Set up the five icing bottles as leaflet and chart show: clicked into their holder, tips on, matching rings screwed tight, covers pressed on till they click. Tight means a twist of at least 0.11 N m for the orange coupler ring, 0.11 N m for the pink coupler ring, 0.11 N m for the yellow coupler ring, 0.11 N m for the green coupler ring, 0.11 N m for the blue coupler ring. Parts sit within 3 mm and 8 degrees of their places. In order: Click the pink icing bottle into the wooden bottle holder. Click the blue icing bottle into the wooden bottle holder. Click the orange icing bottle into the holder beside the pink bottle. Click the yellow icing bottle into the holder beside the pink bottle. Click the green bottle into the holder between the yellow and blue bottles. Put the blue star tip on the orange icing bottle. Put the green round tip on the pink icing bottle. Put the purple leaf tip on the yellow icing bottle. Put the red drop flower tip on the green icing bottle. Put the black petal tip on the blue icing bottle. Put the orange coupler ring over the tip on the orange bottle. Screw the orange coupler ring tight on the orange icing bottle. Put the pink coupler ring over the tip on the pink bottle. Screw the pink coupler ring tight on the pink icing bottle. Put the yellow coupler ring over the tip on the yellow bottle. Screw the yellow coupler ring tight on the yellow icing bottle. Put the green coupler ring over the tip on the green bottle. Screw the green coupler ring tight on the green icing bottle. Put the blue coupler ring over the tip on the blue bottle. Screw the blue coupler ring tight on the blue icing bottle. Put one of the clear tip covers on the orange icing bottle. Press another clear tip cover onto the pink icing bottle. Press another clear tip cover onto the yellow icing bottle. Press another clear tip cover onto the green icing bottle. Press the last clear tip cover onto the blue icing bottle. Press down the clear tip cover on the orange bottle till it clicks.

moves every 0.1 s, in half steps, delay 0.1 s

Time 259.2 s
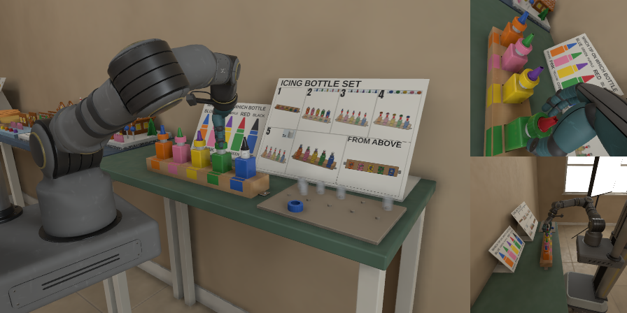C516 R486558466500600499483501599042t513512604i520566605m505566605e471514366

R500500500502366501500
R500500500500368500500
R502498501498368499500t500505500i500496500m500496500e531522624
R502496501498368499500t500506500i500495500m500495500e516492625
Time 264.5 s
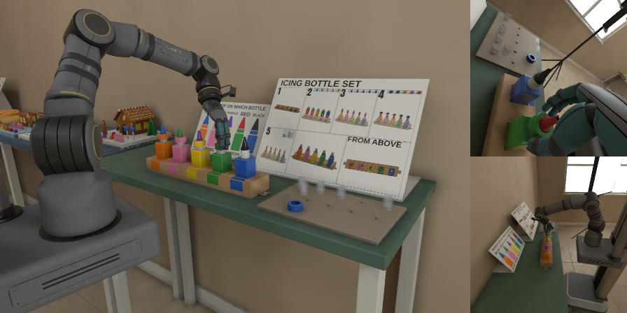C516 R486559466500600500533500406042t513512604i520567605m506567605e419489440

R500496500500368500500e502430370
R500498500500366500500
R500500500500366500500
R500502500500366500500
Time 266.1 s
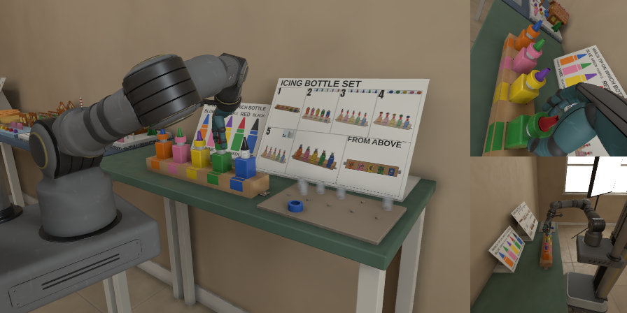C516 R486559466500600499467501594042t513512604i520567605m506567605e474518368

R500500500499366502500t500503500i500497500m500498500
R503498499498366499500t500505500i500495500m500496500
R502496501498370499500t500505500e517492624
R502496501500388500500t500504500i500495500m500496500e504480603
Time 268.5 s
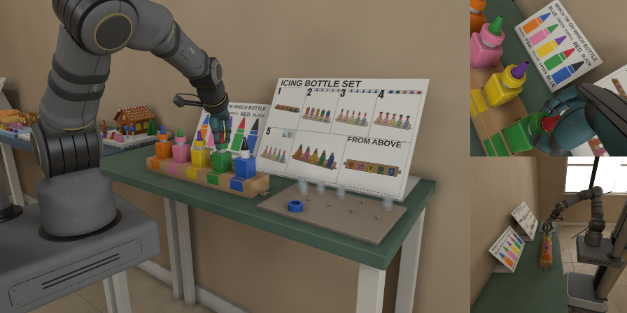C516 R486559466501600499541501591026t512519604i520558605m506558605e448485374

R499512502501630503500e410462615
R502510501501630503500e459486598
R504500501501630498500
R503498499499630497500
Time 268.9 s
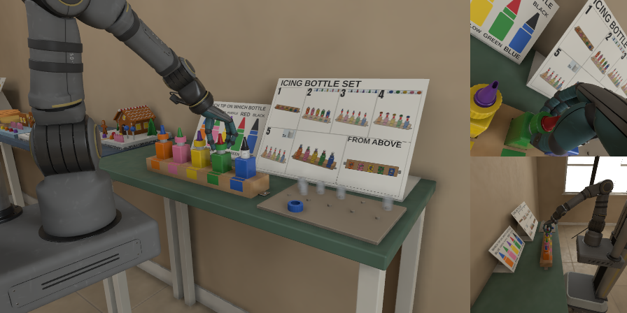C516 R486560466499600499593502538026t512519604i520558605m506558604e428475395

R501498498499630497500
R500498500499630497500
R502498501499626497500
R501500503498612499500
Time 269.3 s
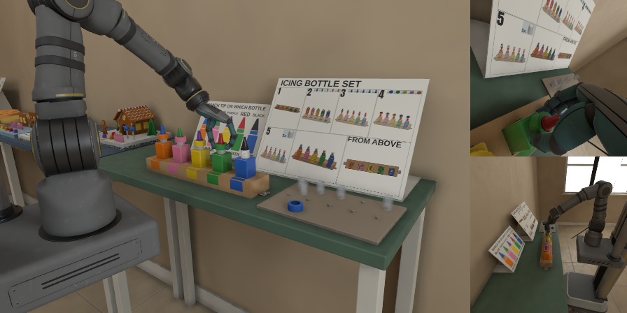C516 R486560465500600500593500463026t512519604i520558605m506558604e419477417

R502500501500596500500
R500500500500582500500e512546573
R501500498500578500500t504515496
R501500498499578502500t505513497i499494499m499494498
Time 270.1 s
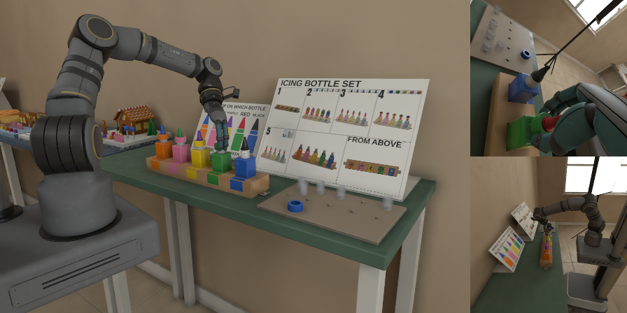C516 R486560466501600499514499401026t511519604i520557605m506559605e421493444

hold
R501500498502514501500e513502502
R501500498502526501500
R501500498500526500500t507515496
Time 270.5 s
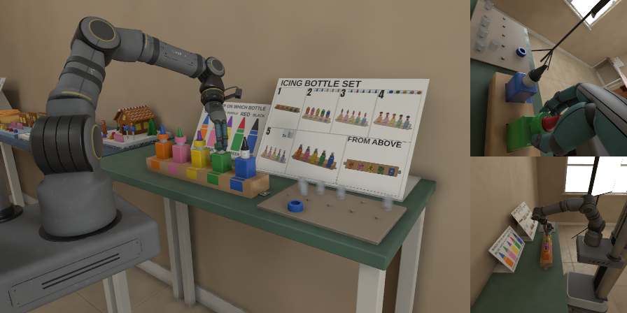C516 R486560466500600499510499400026t511520604i520557605m505559605e422494445

hold
hold
hold
Rt506511498i499495499m500494498
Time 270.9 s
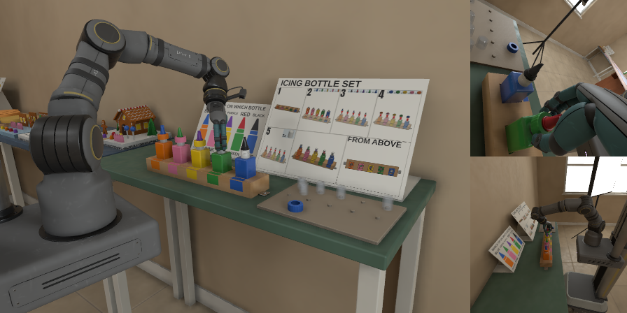C516 R486560466500600499499499400026t511520604i520557605m505559605e424495446

Rt502504499i500498499m500498499
Rt500499500i500501500m500501500
R501500498t500499500i500501500
Rt500499500i499502500m500502500
Rt500498500i499503500m500503500
Rt501495500i499508500m500506500
Rt502494500i500508500
Rt502496500i500505500
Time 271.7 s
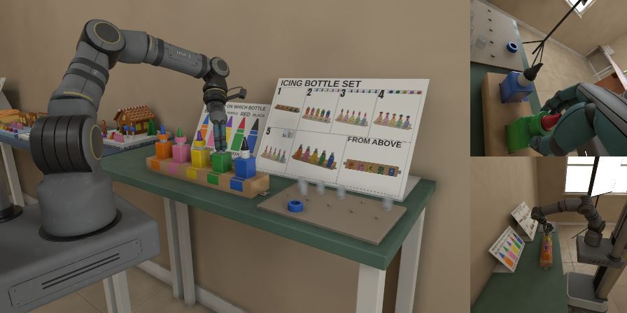C516 R486560466500600499499499400034t510516604i520562605m505563605e424495446

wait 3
R501498498
hold
hold
R501498498
R503492499502498501500
R503472499502490501500
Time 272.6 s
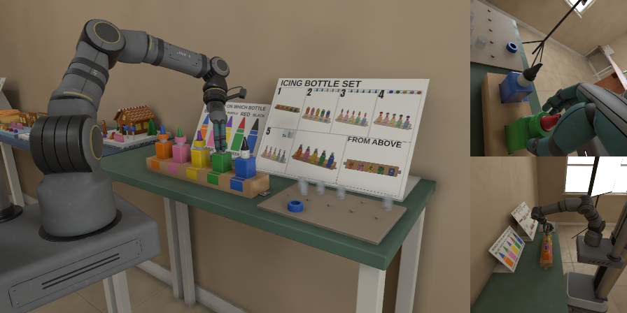C516 R486560466500600499499499400042t512512604i520567605m505566605e424495446

R504446498502478501500t500499500i500501500m500501500
R512426486500450500500e481454449
R525420469500422500500e476434420
R543440449500402500500e482424392
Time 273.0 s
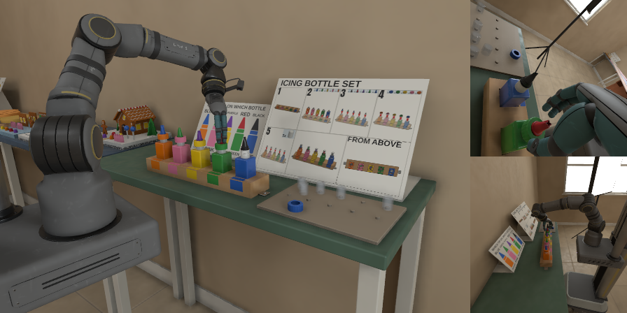C516 R487553465500600500511500401043t512512604i520567605m505567605e422491442

R556466434500394500500e497426371
R564490425500392500500e518434349
R570500419500392500500
R576506414500394500500
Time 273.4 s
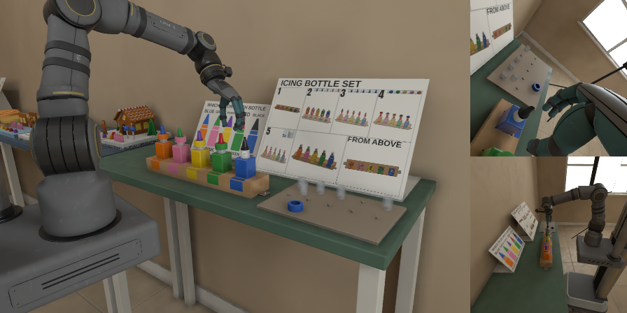C516 R495545455500600500565500424044t512511604i520568605m505567605e421479421

R581514407500400500500e568494310
R579538409501420498500
R574562413501442498500
R569584421501468498500e521504490
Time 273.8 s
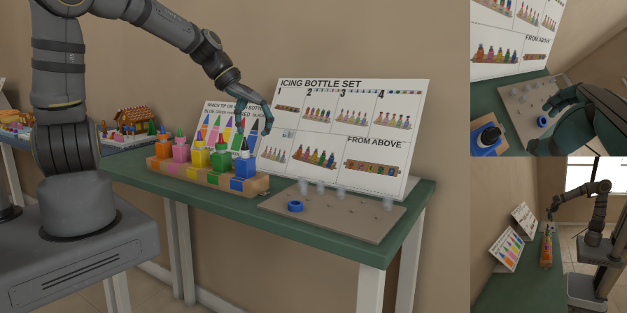C516 R508547440499600500596501473044t512511604i520568605m505567605e431476391

R568592423e536506507
R567596424499490497500e557516490
R565594428501488498500e573530462
R554588437500482500500e570536453
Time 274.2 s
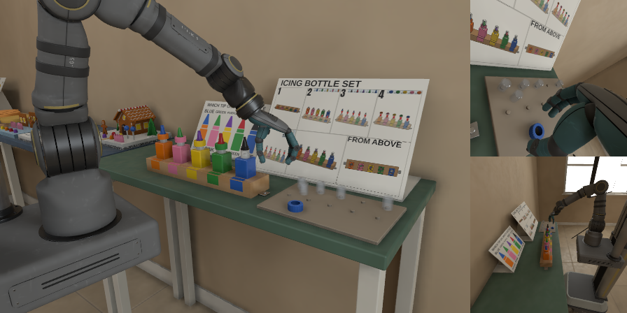C516 R520562427499600500599501488044t512511604i520568605m505567605e437477388

R543570449500480500500e555534457
R525544469499484497500e530522472
Re513510487
R503504495
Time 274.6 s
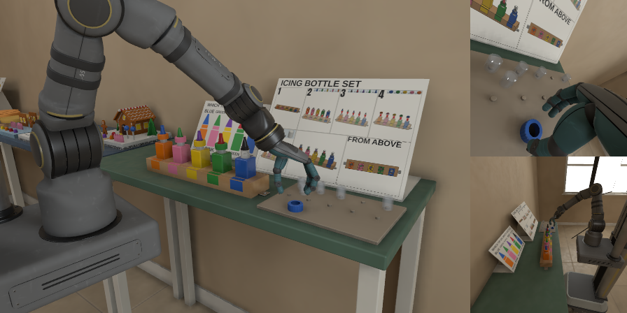C516 R527575418499600500600501500044t512511604i520568605m505567605e447483380

R501498498500500500500
hold
hold
R502500501
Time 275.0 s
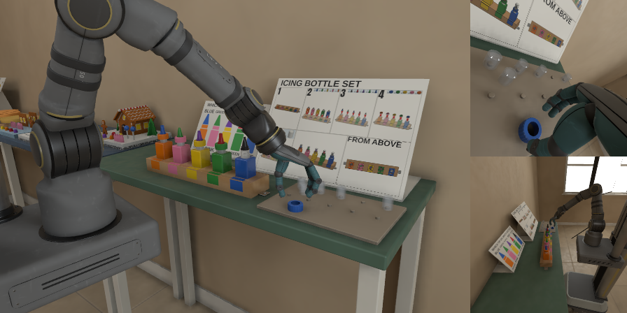C516 R528575417500600500600500501044t512511604i520568605m505567605e448483380

hold
hold
R502512501
R502526501t501503500i500497500m500498500
R502538501i500499500m500499500
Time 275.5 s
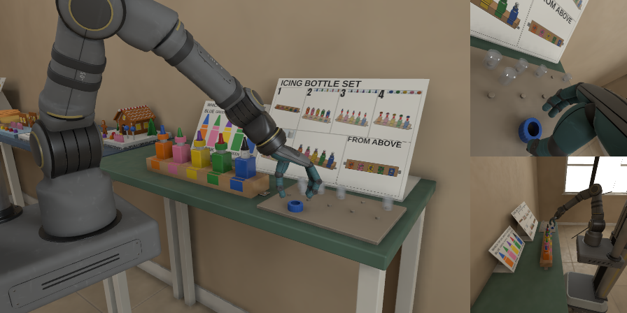C516 R528576417500600500600500501044t512511604i520568605m505567605e448483380

R503540499t501508500i500497500m500497500
R503528499t500504500i500496500m500496500
Rt500504500i500495500m500495500
R500502500t500503500i500495500m500495500
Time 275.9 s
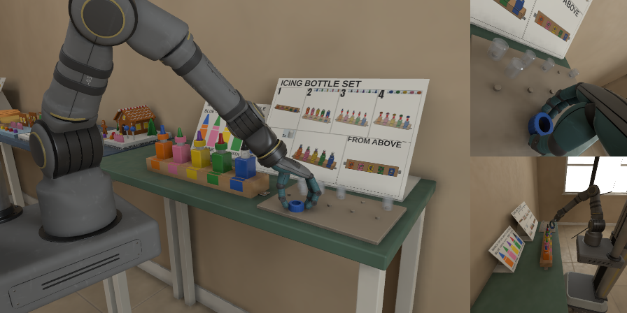C516 R528582417500600500600500501034t513517604i520564605m505564605e452486379

Ri500495500m500496500
R500500500t500503500i500495500m500495500
Rt500498500i500499500m500495500
Rt500504499i500498499m500499499
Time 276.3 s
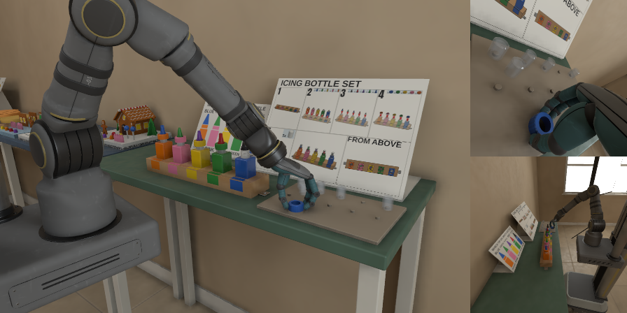C516 R528582417500600500600500501029t513518604i520559606m505559605e452486379

R500496500t501511498i499495499m500498499
R500480500t501516496i499493498m500497498
R500456500t501511498i499495499
R502426501t500511498i499493499m500495499
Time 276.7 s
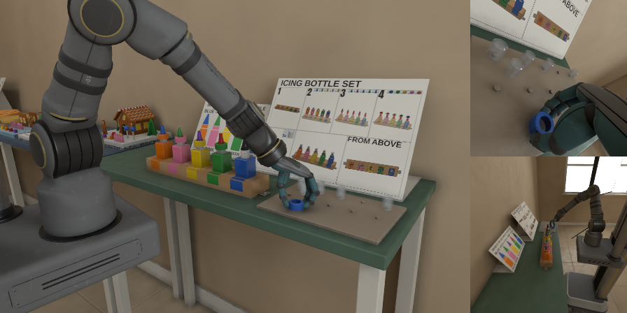C516 R528581417500600500600500501027t513520604i520559605m505559605e452485380

R501404503e442472507
R501388503498500499500e440474501
R500384500t501513497i499492498m500494498e443480491
R500382500500500500500t501515497m500493498e452488485
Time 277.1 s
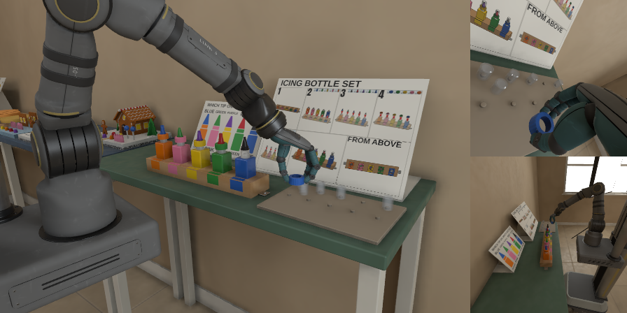C516 R528564417500600500600500500027t513520604i520558606m505559605e443481381

R500388500t502516496i499491497e461494479
R500404500i499492498e474500478
R500424500
R502454501
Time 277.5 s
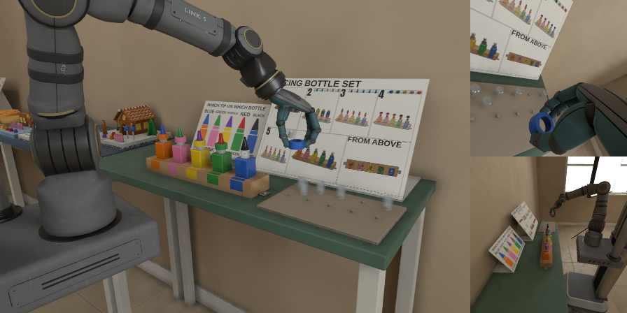C516 R528546417500600500600500500026t513520604i520558605m505558605e435479378

hold
R502494501
hold
hold
hold
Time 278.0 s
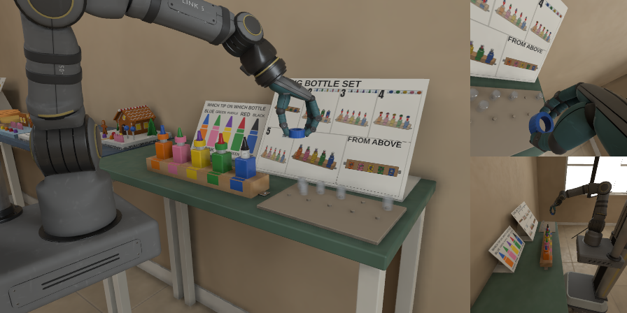C516 R528542417500600500600500500026t513520604i520558605m505558605e435479377

R500502500500498500500
R498504499500496500500
R497508498500490500500e495500497
R495512497500486500500e492500497
R493514496500480500500e489498498
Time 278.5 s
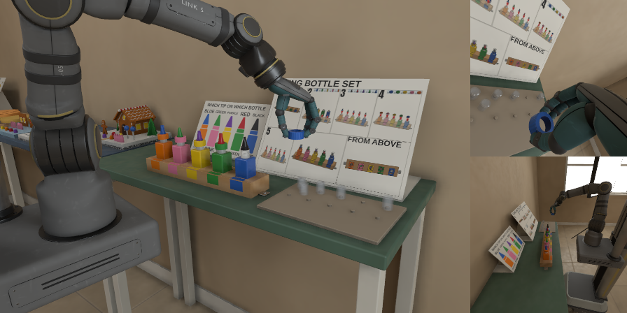C516 R527543417500600500600500504026t513520604i520558605m505558605e434480376

R491516496500478500500e488498497
R488516497500474500500e487498498
R487518498500472500500e487498498
R486518500500468500500e488500500
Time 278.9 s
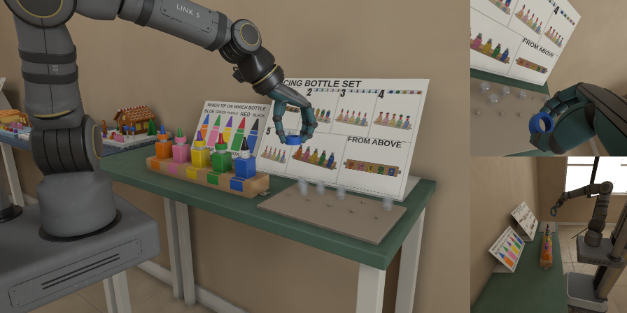C516 R526545416500600500598500517026t513520604i520558605m505558605e432479376

R486516500500466500500e491500496
R484516502500464500500e493500496
R483514503500460500500e496502492
R484514506502458501500e500502493
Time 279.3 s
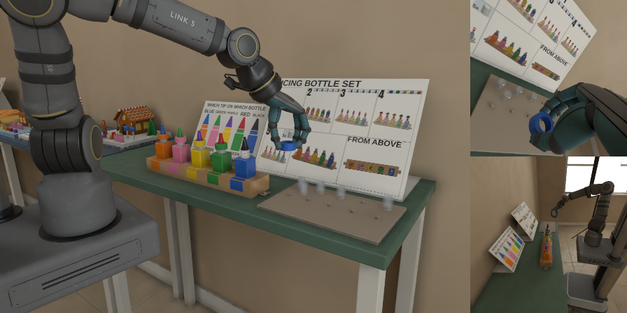C516 R523548417500600500593500537026t513520604i520558605m505558605e430479375

R483512508500456500500e501502496
R482510510500454500500e502498504
R482508510499454502500e503496517
R482506512499452502500e506492530
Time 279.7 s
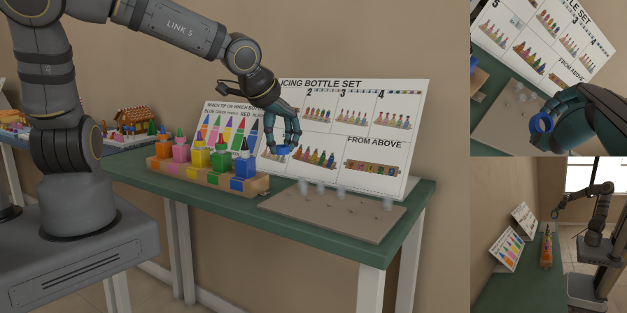C516 R520550418500600500580500560026t513520604i520558605m505558605e430479375

R483504515500446500500e510490543
R482500519500436500500e519490544
R479498525501426498500e530496534
R480494527501422498500e538502523
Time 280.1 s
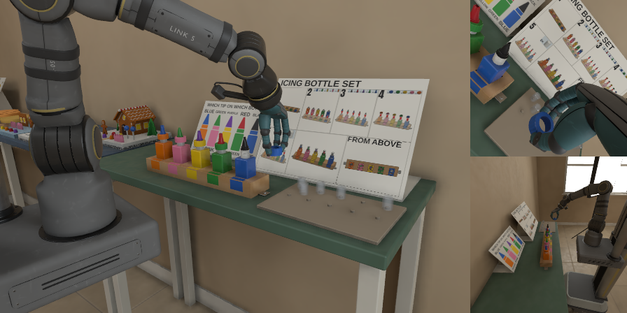C516 R516551420500600500556501583026t513520604i520558605m505558605e432478381

R481494528502422501500e542508516
R483492529500424500500e545510515
R484490532500426500500e548512518
R484486535500426500500e548512522
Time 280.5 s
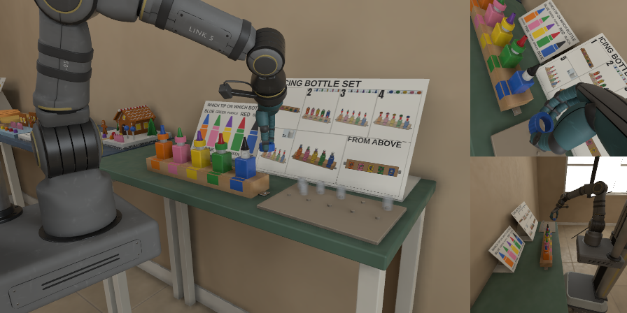C516 R513550425500600500513500599026t513520604i520558605m505558605e438478385

R485484538500426500500e549514528
R485482541499426502500e549514535
R487482542499428502500e546516540
R487480544499430502500e542516545
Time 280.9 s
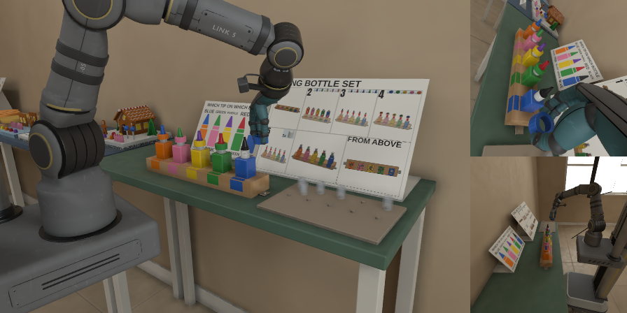C516 R510547432500600500470500595026t513520604i520558605m505558605e446480389

R486478546500432500500e536516548
R485476548500436500500e531516551
R484476547500440500500e525516553
R485474545500442500500e522516553
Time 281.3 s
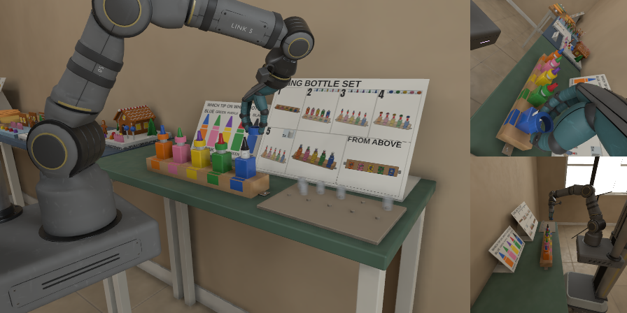C516 R508544438500600500438500579026t513520604i520558605m505558605e453483397

R484474542500446500500e518516553
R485476541500450500500e515516550
R485478538500456500500e511516548
R486478536500460500500e509514542
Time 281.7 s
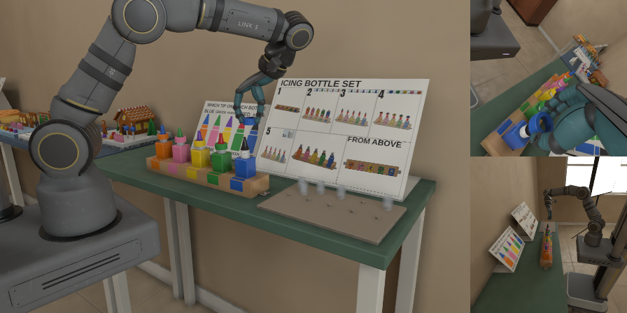C516 R505539446500600500414500552026t513520604i520558605m505558605e457486406

R486480532500464500500e506514538
R488482526500470500500e505512532
R491488521500478500500e502510526
R493490514500484500500e502506518
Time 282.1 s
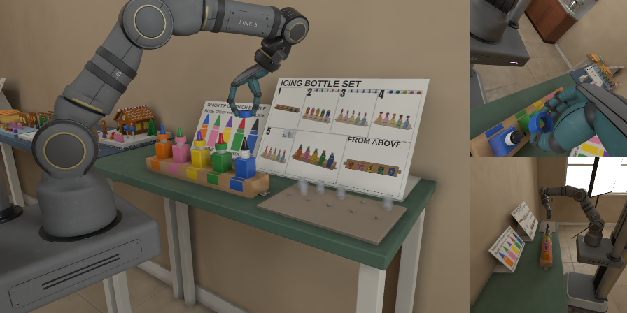C516 R503536451500600500406500534026t513520604i520558605m505558605e458488413

hold
hold
R500498500500498500500
hold
hold
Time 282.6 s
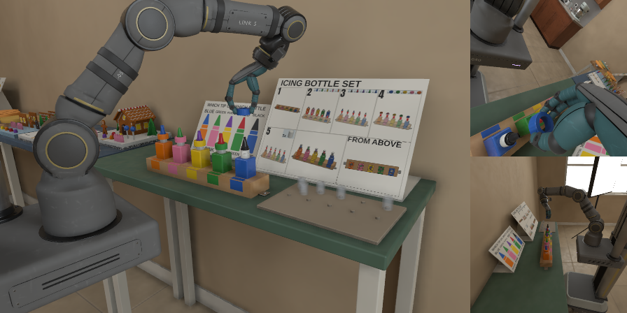C516 R502535453500600500404500527026t513520604i520558605m505558605e458489415

hold
R500524500
R500548500
R500568500
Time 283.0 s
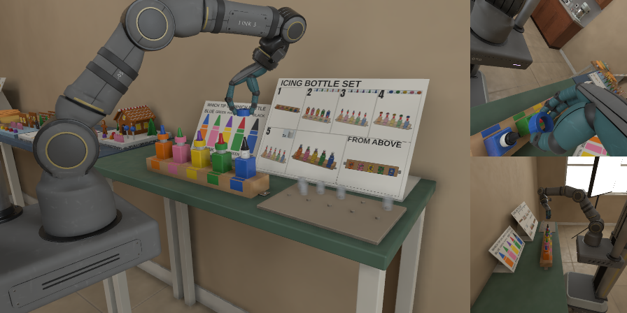C516 R502535453500600500404500527026t513520604i520558605m505558605e458489415

R503568499
R501548498
hold
R500506500
